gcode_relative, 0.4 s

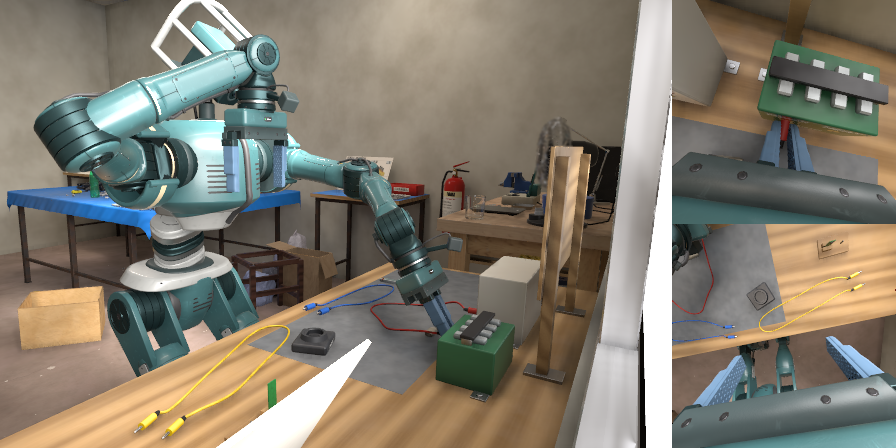R 362 -205 304, 0 0 -100, 0 -100 0, 110. L 659 -38 46, 54 0 -84, -1 -100 0, 11. Base. Camera 904 -834 375, -51 84 -17, 85 52 2

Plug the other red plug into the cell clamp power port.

T2 G91 G1 X-2.0 Y-0.5 Z-0.1 A0.0 B0.0 C0.0 S0.0
